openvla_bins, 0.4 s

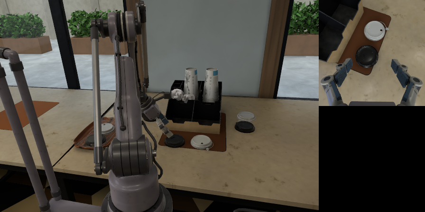R 39 97 997, 60 70 39, 11 41 -91, 99. Camera 593, -5 -91 -42

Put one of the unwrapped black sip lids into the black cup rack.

141 140 147 128 128 128 238
